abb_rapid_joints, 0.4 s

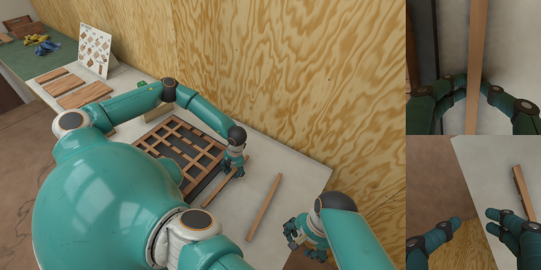R joints 71 124 -70 135 104 -68 -44, 267 -423 145, 0 0 -100, 28 96 0, 34, tips 0 -26 145, 12 25 146, -12 25 147. L joints 104 16 -93 83 -87 70 -3, 408 -99 21, 0 0 -100, 0 -100 0, 15, tips 0 17 146, 12 -16 147, -12 -16 147. Torso joints 465. Base. Camera -32 -346 794, 50 46 -73, 65 -76 -3
T_ROB_R: MoveAbsJ [71.3,124.3,-70.2,135.3,103.9,-68.1,-44.5], vmax, fine, tool0;
T_ROB_R: g_MoveTo 33.8;
T_ROB_R: Set_thumb [0.0,-25.9,145.3];
T_ROB_R: Set_index [11.5,24.7,146.3];
T_ROB_R: Set_middle [-11.5,25.3,146.8];
T_ROB_L: MoveAbsJ [104.1,16.4,-93.0,82.6,-86.6,70.4,-2.9], vmax, fine, tool0;
T_ROB_L: g_MoveTo 15.5;
T_ROB_L: Set_thumb [0.0,16.8,145.8];
T_ROB_L: Set_index [11.5,-15.6,147.1];
T_ROB_L: Set_middle [-11.5,-16.0,146.6];
Set_torso [465.2];
Set_base [0.0,0.0,0.0];

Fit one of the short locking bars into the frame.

T_ROB_R: g_MoveTo 33.7;
T_ROB_R: Set_thumb [0.0,-25.5,145.1];
T_ROB_R: Set_index [11.5,25.0,146.3];
T_ROB_R: Set_middle [-11.5,25.7,146.1];
T_ROB_L: MoveAbsJ [106.8,18.2,-90.8,84.6,-84.4,72.8,-2.6], vmax, fine, tool0;
T_ROB_L: g_MoveTo 0.0;
T_ROB_L: Set_thumb [0.0,-11.8,130.3];
T_ROB_L: Set_index [11.5,4.5,137.3];
T_ROB_L: Set_middle [-11.5,6.7,136.5];
